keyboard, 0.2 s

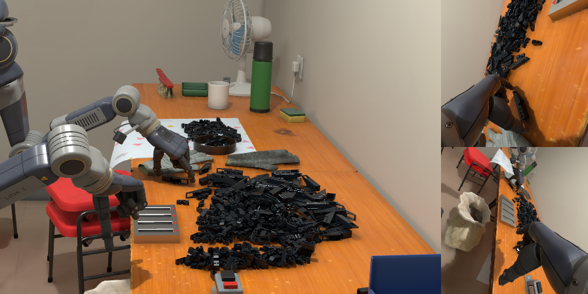R -159 533 1236, 25 97 6, 29 -14 95, 72, tips 15 -12 123, 16 105 124, 6 43 74, -9 40 67, -21 39 59. L -92 606 1772, 14 93 35, -92 -1 39, 59, tips 15 4 125, 15 -96 125, 6 -43 74, -10 -40 66, -21 -39 59. Base. Camera 1377, 1 28 96, 100 -4 0

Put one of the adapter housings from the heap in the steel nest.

L> f5
